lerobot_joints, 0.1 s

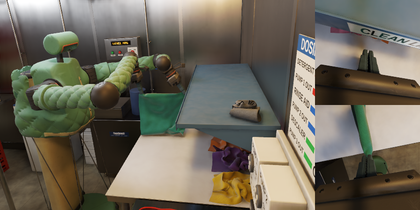R joints 99 24 -80 126 -89 98 -84, 552 63 1191, 22 1 -98, 9 -100 1, 2. L joints 94 37 -82 111 63 -91 77, 816 82 1189, 56 5 -83, 9 -100 0, 3. Torso joints 704. Base. Camera 1105 -1336 1646, -29 89 -34, 96 28 -8
{"right_j1.pos": 98.8, "right_j2.pos": 24.2, "right_j3.pos": -80.0, "right_j4.pos": 126.0, "right_j5.pos": -88.6, "right_j6.pos": 98.5, "right_j7.pos": -83.7, "right_grip.pos": 2, "left_j1.pos": 94.3, "left_j2.pos": 36.8, "left_j3.pos": -82.3, "left_j4.pos": 111.2, "left_j5.pos": 62.8, "left_j6.pos": -91.5, "left_j7.pos": 77.1, "left_grip.pos": 2, "t1.pos": 703.8, "forward.pos": 0.0, "left.pos": 0.0, "turn_left.pos": 0.0}

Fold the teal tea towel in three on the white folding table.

{"right_j1.pos": 100.7, "right_j2.pos": 23.8, "right_j3.pos": -79.4, "right_j4.pos": 125.1, "right_j5.pos": -86.6, "right_j6.pos": 98.4, "right_j7.pos": -83.1, "right_grip.pos": 0, "left_j1.pos": 95.2, "left_j2.pos": 37.0, "left_j3.pos": -81.3, "left_j4.pos": 111.1, "left_j5.pos": 63.7, "left_j6.pos": -92.0, "left_j7.pos": 76.2, "left_grip.pos": 5, "t1.pos": 705.2, "forward.pos": -0.2, "left.pos": 0.0, "turn_left.pos": 0.0}
